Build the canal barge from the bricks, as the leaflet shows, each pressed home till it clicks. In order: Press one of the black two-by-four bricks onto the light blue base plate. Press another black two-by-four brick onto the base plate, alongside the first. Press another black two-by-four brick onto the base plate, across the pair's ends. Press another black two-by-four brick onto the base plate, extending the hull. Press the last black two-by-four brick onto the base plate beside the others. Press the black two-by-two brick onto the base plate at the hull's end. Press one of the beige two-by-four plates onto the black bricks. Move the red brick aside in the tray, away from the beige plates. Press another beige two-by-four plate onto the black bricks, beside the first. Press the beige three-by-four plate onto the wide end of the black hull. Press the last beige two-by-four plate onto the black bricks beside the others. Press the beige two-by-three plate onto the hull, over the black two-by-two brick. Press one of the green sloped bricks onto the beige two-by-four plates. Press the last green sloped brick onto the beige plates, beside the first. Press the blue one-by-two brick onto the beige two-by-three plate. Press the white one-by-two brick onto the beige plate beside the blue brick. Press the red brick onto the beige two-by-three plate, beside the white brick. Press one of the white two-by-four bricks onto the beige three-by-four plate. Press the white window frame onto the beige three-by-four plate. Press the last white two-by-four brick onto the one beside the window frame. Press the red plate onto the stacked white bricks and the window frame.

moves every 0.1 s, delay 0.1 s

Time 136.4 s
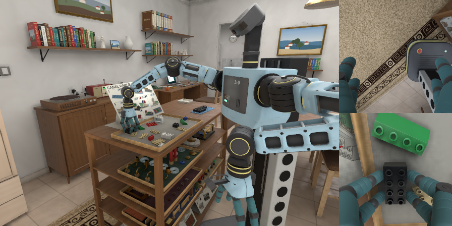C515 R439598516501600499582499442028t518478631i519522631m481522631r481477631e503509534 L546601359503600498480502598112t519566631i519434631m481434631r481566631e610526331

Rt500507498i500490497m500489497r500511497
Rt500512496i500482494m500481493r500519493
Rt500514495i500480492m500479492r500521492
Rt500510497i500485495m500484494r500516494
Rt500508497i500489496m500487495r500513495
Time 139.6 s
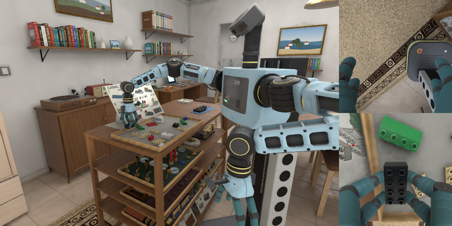C515 R439590516501600499582499442021t518482630i519519631m481519631r481481631e505510539 L546601359503600498480502598112t519566631i519434631m481434631r481566631e610526331

R504487504i500495499r500505499
R509486509t500503500
R516486515
R522488519t500503499i500497499m500496499r500504499
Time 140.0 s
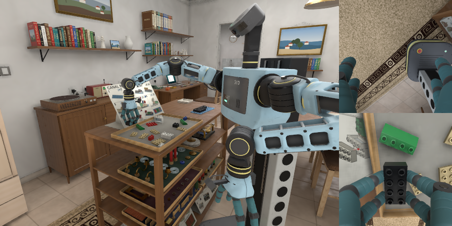C515 R441585518501600499582499442021t518481631i519519631m481518631r481481631e507508542 L546601359503600498480502598112t519566631i519434631m481434631r481566631e610526331

R527491524t500502499i500498499m500497499r500503499
R532494527t500501499m500498499r500502499e536497545
R537495530i500499500m500498500
R541497533i500498500
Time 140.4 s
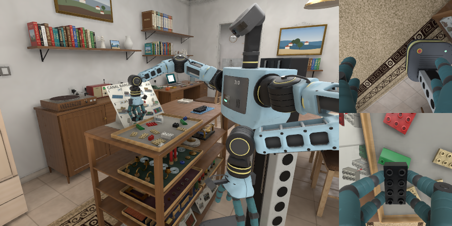C515 R450582526500600499582500442022t518481631i519519631m481519631r481481631e514505551 L546601359503600498480502598112t519566631i519434631m481434631r481566631e610526331

R545497536t500503499i500495499m500494499r500506499
R548498538501501499500t500504499i500493498m500492498r500507498
R550498539m500493498e564550551
R549499539i500495498m500494498r500505498
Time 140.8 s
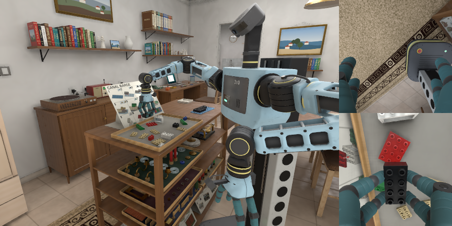C515 R464580538500600499581500442021t518481630i519519631m481519631r481481631e528507566 L546601359503600498480502598112t519566631i519434631m481434631r481566631e610526331

R548499538500500499500m500495499r500505499e563596533
R547498537t500503500i500496499r500504499
R548499540501501499500e556591505
R549500543501502498500t500502499m500496498e557569498
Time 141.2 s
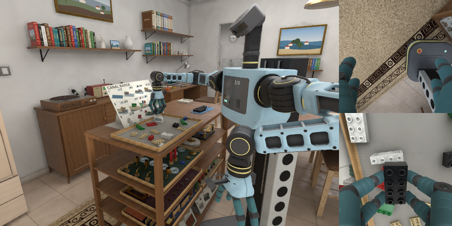C515 R479579550499600498582500442022t518482631i519519631m481519631r481481631e546531578 L546600359503600498480502598112t519566631i519434631m481434631r481566631e610526331

R552503545502503498500i500497499r500503499e560545496
R553503546t500501499i500498499m500498499r500502499e562526496
R554502545502502498500m500497499e561518493
R553499545502502498500t500503500i500495499m500494499r500506499
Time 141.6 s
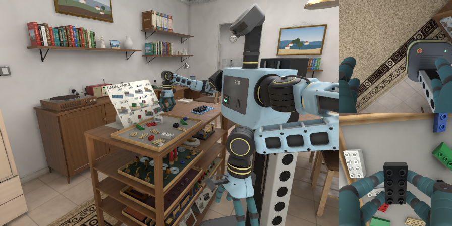C515 R495579564499600498580500441022t518481630i519520631m481519631r481481631e563548578 L546601359503600498480502598112t519566631i519434631m481434631r481566631e610526331

R553498544t500505499i500492498m500492498r500508498
R552499544t500506499i500491498m500491498r500509498e551513485
R552500543501501498500t500504499i500494498m500493498r500507498
R552500542501501498500t500503499i500496499m500495499r500505499e547502484
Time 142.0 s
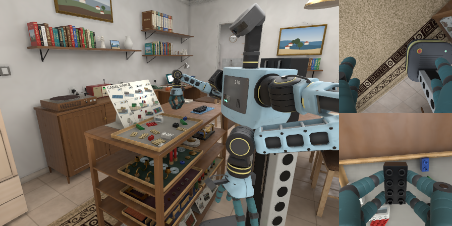C515 R511579578499600499580500439021t518482631i519519631m481518631r481481631e579553575 L546601359503600498480502598112t519566631i519434631m481434631r481566631e610526331

R553501542t500502499i500497499m500496499r500503499
R553501542501501498500t500501499i500498499m500497499r500502499
R552501543501502499500m500498499
R551501543
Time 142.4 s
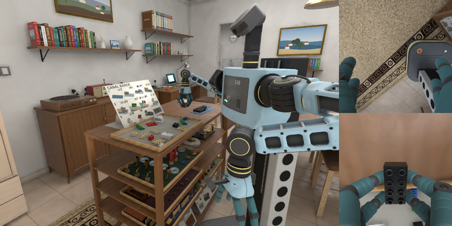C515 R530579594499600498579499438022t518481630i519520631m481519631r481481631e594555568 L546601359503600498480502598112t519566631i519434631m481434631r481566631e609526331

R551501542t500503500i500496499m500495499r500505499
R551501542501501499500t500505499i500492498m500492498r500508498
R552501541t500506499i500491498m500491497r500509498
R551502541501501499500t500504498i500493498m500493497r500507498e515494493
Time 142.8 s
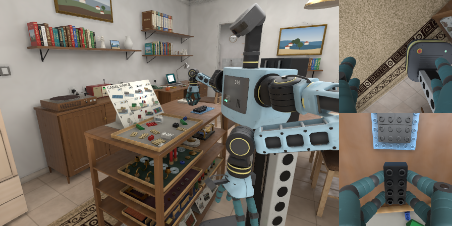C515 R543579605499600498578500438021t518482631i519519631m481519631r481481631e600554565 L546601359503600498480502598112t519566631i519434631m481434631r481566631e609526331

R551503542t500503499i500495499m500495498r500505499
R551504543501501499500t500502499i500497499m500496499r500503499
R550504542i500496499r500504499
R547505540502501499500m500495499
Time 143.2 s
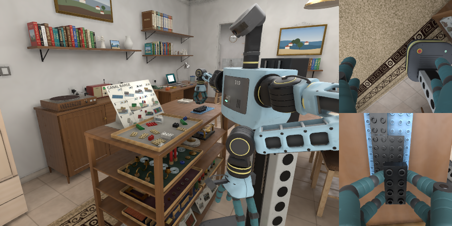C515 R559580619499600498578499437022t518481630i519519631m481519631r481481631e605552563 L546601359503600498480502598112t519566631i519434631m481434631r481566631e609526331

R543506536e499491505
R538508531e493498506
R530514525
R523520518
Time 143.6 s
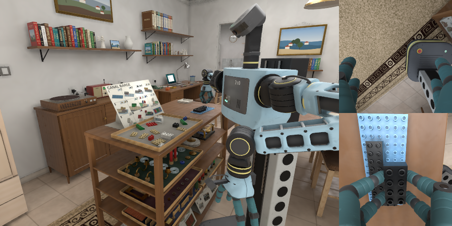C515 R574582632499600499577500436022t518481630i519519631m481519631r481481631e605550564 L546601359503600498480502598112t519566631i519434631m481434631r481566631e609526331

R515524511
R509524505
R504522501
R501518498
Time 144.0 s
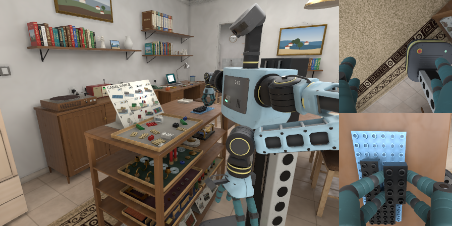C515 R577589635500600499577500436022t518481630i519519631m481519631r481481631e605551564 L546601359503600498480502598112t519566631i519434631m481434631r481566631e609526331

R500513498
R499509498
hold
hold
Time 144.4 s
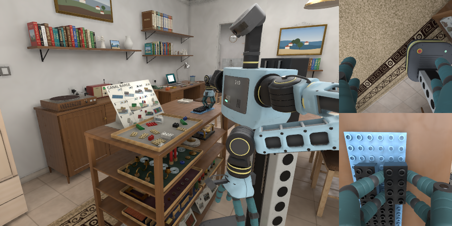C515 R578593635500600500577500436022t518481630i519519631m481519631r481481631e605553563 L546601359503600498480502598112t519566631i519434631m481434631r481566631e609526331

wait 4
R500499497
hold
hold
hold
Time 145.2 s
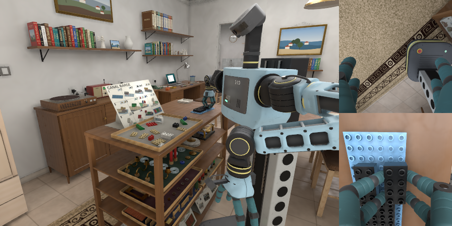C515 R578593635500600500577500436022t518481630i519519631m481519631r481481631e605553563 L546601359503600498480502598112t519566631i519434631m481434631r481566631e609526331

hold
R500501496
R500503495499501499500
R500504494
R500505495499502499500
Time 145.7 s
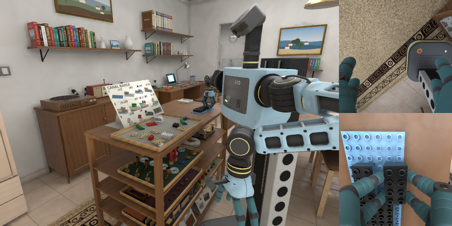C515 R578594634501600499577499436022t518481630i519519631m481519631r481481631e606553562 L546601359503600498480502598112t519566631i519434631m481434631r481566631e609526331

R500505496
R500505497
R499504497
R499504497
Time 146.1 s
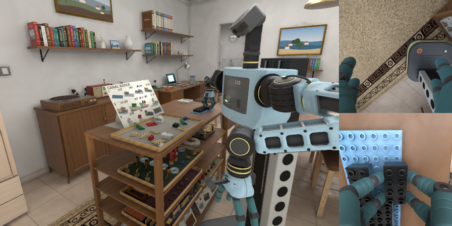C515 R579595634501600499576498435022t518481630i519519631m481519631r481481631e606554562 L546601359503600498480502598112t519566631i519434631m481434631r481566631e609526331

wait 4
R499500499
R499501499t500502500i500496499m500496499r500503499
Rt500501500i500499500m500499500r500501500
Rt500499500i500501500m500501500r500499500
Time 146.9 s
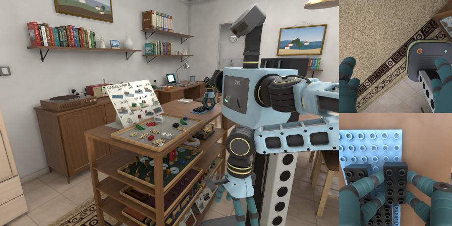C515 R578596634501600499576498435023t518481631i519520631m481519631r481481631e606554562 L546601359503600498480502598112t519566631i519434631m481434631r481566631e609526331

Rt500497500i500503500m500503500r500497500
Rt500495500i500505500m500505500r500495500
hold
Rt500497500m500504500r500496500
Ri500502500
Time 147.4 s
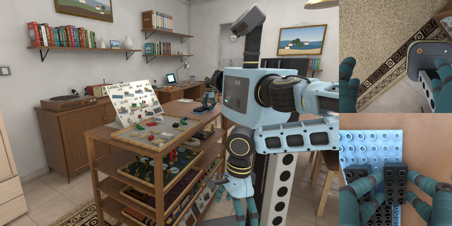C515 R578596634501600499576498435031t518477631i519524631m481523631r481477631e606554562 L546601359503600498480502598112t519566631i519434631m481434631r481566631e609526331

Rt500499500
Rt500499500
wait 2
R499499498
R499497498
R499494498t500498500i500502500m500502500r500498500
R499491498
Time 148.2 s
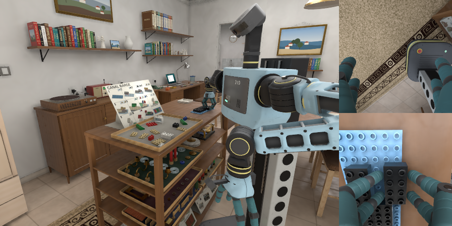C515 R579596634501600499576498435035t518475631i519525631m481526631r481474631e606554562 L546601359503600498480502598112t519566631i519434631m481434631r481566631e609526331

R499488498t500498500i500502500m500502500r500498500e495496507
R499485499
R499485500501500500500t500499500i500501500
R500488501
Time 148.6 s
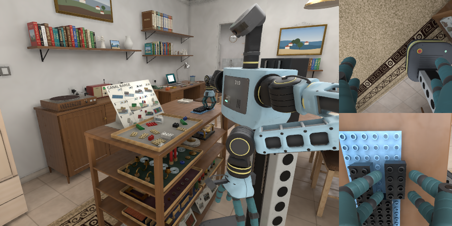C515 R579593634501600499576498435038t518473631i519527631m481527631r481473631e606553562 L546601359503600498480502598112t519566631i519434631m481434631r481566631e609526331

R501493502
R501496502
hold
hold
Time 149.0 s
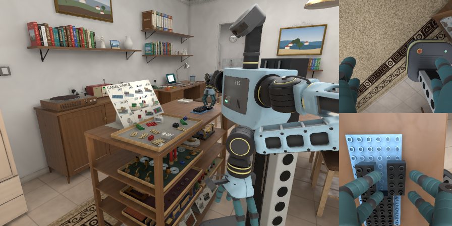C515 R579589635501600499576499435039t518472631i519528631m481528631r481472631e605552563 L546601359503600498480502598112t519566631i519434631m481434631r481566631e609526331

Rt500505500i500495500m500494500r500505500
hold
Ri500495500m500494500r500505500
Rt500504500i500495500m500494500r500505500
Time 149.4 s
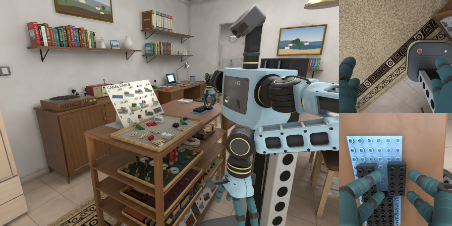C515 R579589635501600499576499435032t518476631i519524631m481523631r481476631e605552563 L546601359503600498480502598112t519566631i519434631m481434631r481566631e609526331

Rt500504500i500495500m500494500r500505500
Rt500504500i500495500m500494500r500505500
Rt500504500i500495500m500494500r500505500
Rt500504500i500495500m500494500r500505500
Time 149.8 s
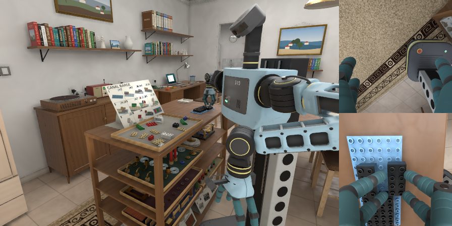C515 R579589635501600499576499435023t518480631i519519631m481518631r481481631e605552563 L546601359503600498480502598112t519566631i519434631m481434631r481566631e609526331

Rt500504500i500495500m500494500r500505500
Rt500504500i500495500r500505500
Rt500504500i500495500r500505500
Rt500504500
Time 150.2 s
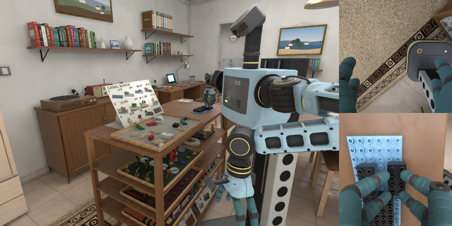C515 R579589635501600499576499435012t518485631i519513631m481511631r481487631e605552563 L546601359503600498480502598112t519566631i519434631m481434631r481566631e609526331

Rt500501500i500498499m500498499r500502499
Rt500504499i500493497m500493497r500507497
Rt500502500i500499500m500500499r500501500
Rt500503499i500496499m500496498r500504499
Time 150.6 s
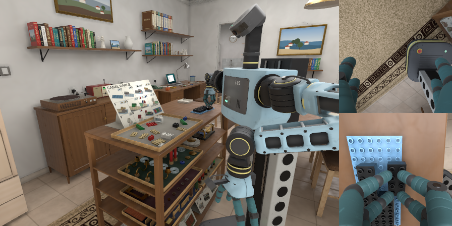C515 R579589635501600499576499435005t518488631i519510630m481509631r481490630e605552563 L546601359503600498480502598112t519566631i519434631m481434631r481566631e609526331

Rt500505498i500493497m500493497r500508497
Rt500500501i500502501m500502501r500498501
hold
hold
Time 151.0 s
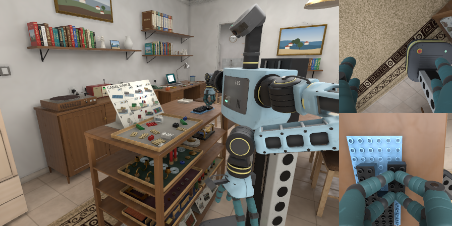C515 R579589635501600499576499435000t518491630i519507630m481507630r481492630e605552563 L546601359503600498480502598112t519566631i519434631m481434631r481566631e609526331

Rm500502501
R499501498
R499504498
R499507498
R499507498
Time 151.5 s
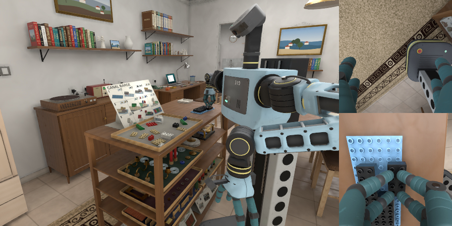C515 R579590635501600499576499435004t518490631i519510631m481510631r481490631e605552563 L546601359503600498480502598112t519566631i519434631m481434631r481566631e609526331

R499506498
hold
R498503498
R498502498
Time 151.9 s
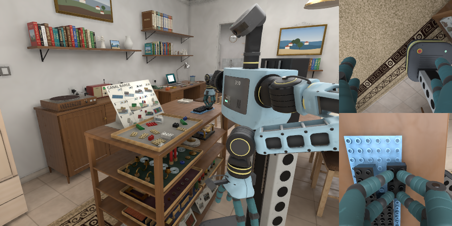C515 R579591635501600499576499435003t518490631i519509631m481509631r481490631e605552563 L546601359503600498480502598112t519566631i519434631m481434631r481566631e609526331

Rm500502501
R496502499
R494502501i500501501
R491502502
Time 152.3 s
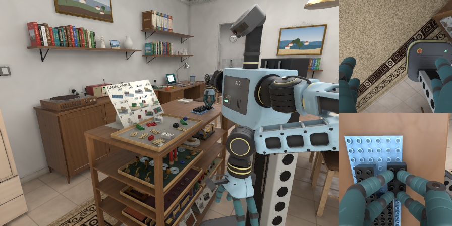C515 R579591635501600499576499435004t518490631i519510631m481510631r481490631e605552564 L546601359503600498480502598112t519566631i519434631m481434631r481566631e609526331

R490502503i500501501
R490502503
R490500502
R491500501i500499500m500499500 L499502498
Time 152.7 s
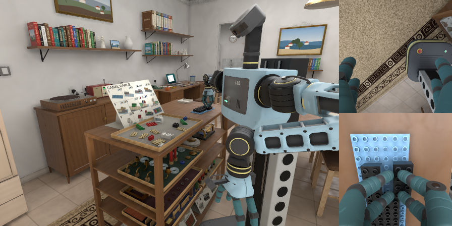C515 R576591637501600499576499435005t518490631i519511632m481511631r481490631e603552565 L546601359503600498480502598112t519566631i519434631m481434631r481566631e609526331

R491501501i500499499
hold
hold
hold
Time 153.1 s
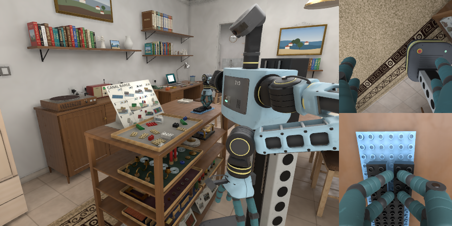C515 R574591638501600499576499435004t518490631i519510631m481510631r481490631e602551566 L546601359503600498480502598112t519566631i519434631m481434631r481566631e609526331

hold
R499501498
hold
Rm500500499
hold
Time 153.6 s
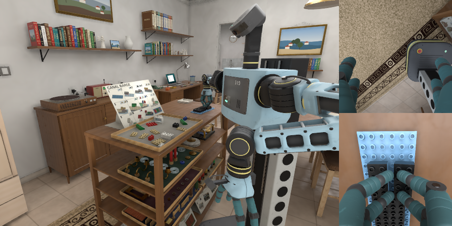C515 R574591638501600499576499435004t518490631i519510631m481510631r481490631e602551566 L546601359503600498480502598112t519566631i519434631m481434631r481566631e609526331

hold
R499499498
R499497498501500501500e494501503
R501495497502500502500m500500501
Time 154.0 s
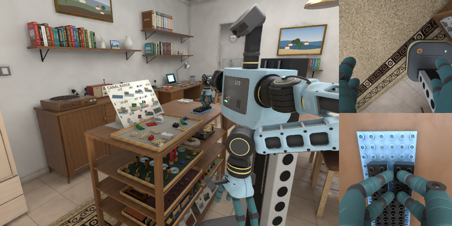C515 R574591638501600499576499435003t518490631i519510631m481510630r481490631e602551566 L546601359503600498480502598112t519566631i519434631m481434631r481566631e609526331

R503494495504500504500e500510496
R506496492505500506500
R509498491506500507500
R509500491506500507500
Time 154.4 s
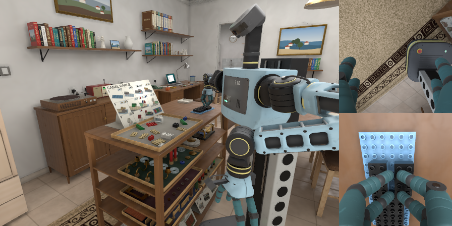C515 R575590637497600503576504435004t518490631i519510631m481510631r481490631e603554564 L546601359503600498480502598112t519566631i519434631m481434631r481566631e609527331

R507501493505500506500
R504501495
R502501497502500502500
hold
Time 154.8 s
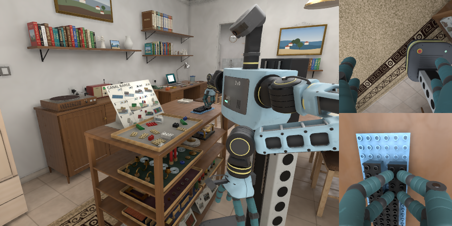C515 R577590636491599508575513435004t518490631i519510631m481510631r481490631e606558559 L546601359503600498480502598112t519566631i519434631m481434631r481566631e609527331

hold
hold
hold
R500504497
R500507497
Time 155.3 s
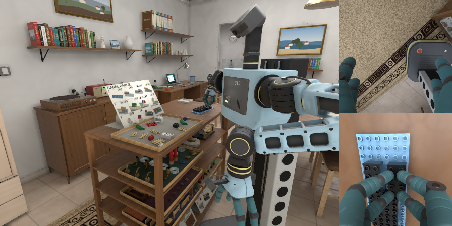C515 R578590635490599509575514435004t518490631i519510631m481510631r481490631e607558559 L546601359503600498480502598112t519566631i519434631m481434631r481566631e609527331

R500507497
Rm500501500
R499504498m500503501
R498502499i500503502
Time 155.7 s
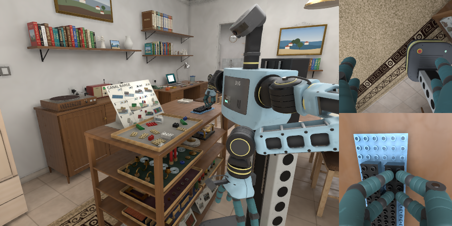C515 R578591635490599509575514435002t518490631i519508630m481507630r481490631e607559558 L546601359503600498480502598112t519566631i519434631m481434631r481566631e609527331

R498502499m500504502
Ri500504502m500505502
R497502499m500505502
R496502500i500504502m500505502
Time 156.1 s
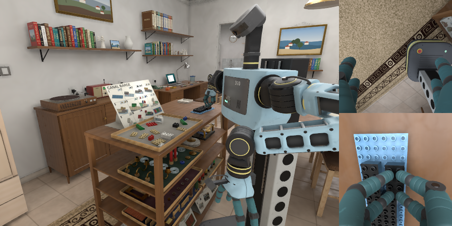C515 R578590635490599509575514435002t518490631i519509630m481508630r481490631e607559558 L546601359503600498480502598112t519566631i519434631m481434631r481566631e609527331

R495502501m500505502
R495502501m500505502
R495502502
R495503502
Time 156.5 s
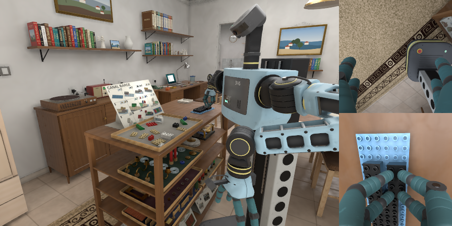C515 R577590636490599509575513435005t518490631i519511632m481512631r481490631e606558559 L546601359503600498480502598112t519566631i519434631m481434631r481566631e609527331

R494503502
R494502502m500501501
R494502502m500500501
R494502502i500499500m500499501
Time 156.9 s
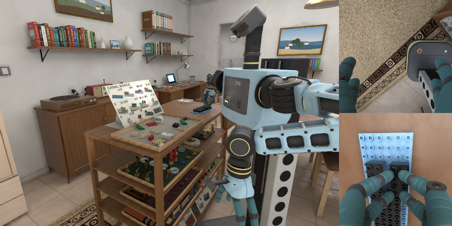C515 R576590636490599509575513435006t518490631i519512632m481514632r481490631e606558560 L546601359503600498480502598112t519566631i519434631m481434631r481566631e609527331

Rm500498500
Ri500499499m500498500
Ri500499499m500498499
hold
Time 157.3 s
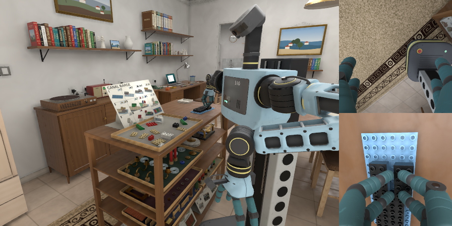C515 R575591637490599509575513435005t518490631i519511632m481512632r481490631e605558561 L546600359503600498480502598112t519566631i519434631m481434631r481566631e609527331

hold
hold
R499501499
hold
R499500498
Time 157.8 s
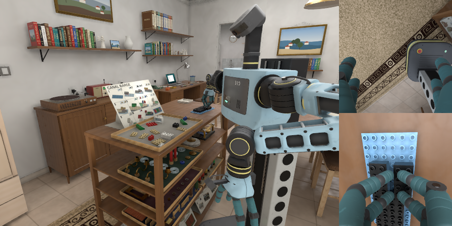C515 R575590637490599509575514435004t518490631i519510631m481510631r481490631e605558560 L546601359503600498480502598112t519566631i519434631m481434631r481566631e610527331

R499499498
R499498498
R501498496
R503499494
R505500493
